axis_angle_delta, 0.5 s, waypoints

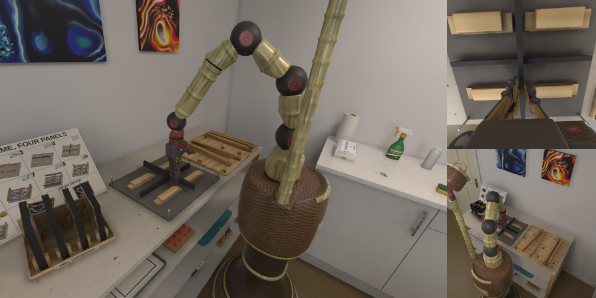R 471 221 922, 0 0 -100, -1 -100 0, 11. Base. Camera -107 872 1515, 41 -79 -45, -86 -50 10

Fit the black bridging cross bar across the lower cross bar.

position: -0.2 -0.1 -1.0; rotation: -0.37 0.54 -0.75 0.7; gripper: 0.0
base: 0.0 0.0 0.0
